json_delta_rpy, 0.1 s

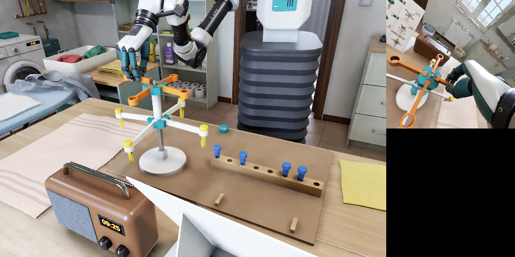R 549 -402 289, 9 -1 -100, 94 -33 9, 3, tips 14 39 124, 23 56 126, 6 57 125, -10 43 56, -22 41 51. Base. Camera 1273 -62 553, -84 -22 -49, -23 97 -4

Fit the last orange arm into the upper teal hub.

{"arm": {"position": {"x": 1.1, "y": -0.2, "z": -1.0}, "rotation": {"roll": 0.3, "pitch": 0.7, "yaw": 0.0}, "grip": 0.00}}
